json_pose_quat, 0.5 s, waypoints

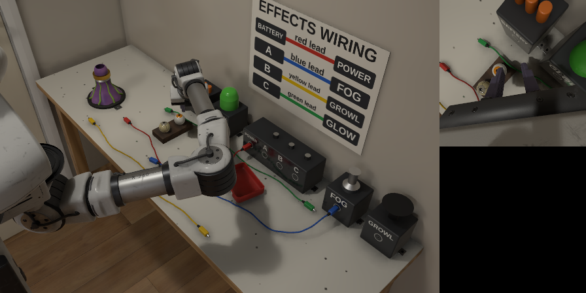R 780 210 89, 29 40 -87, 82 -58 0, 33. Base. Camera 130 -705 923, 48 57 -67, 76 -65 -1
{"arm": {"position": [0.780, 0.210, 0.089], "rotation": [0.117, -0.859, -0.443, -0.227], "gripper": 0.033}, "base": [0.000, 0.000, 0.000]}

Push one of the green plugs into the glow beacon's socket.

{"arm": {"position": [0.776, 0.317, 0.060], "rotation": [0.166, -0.737, -0.625, -0.197]}}
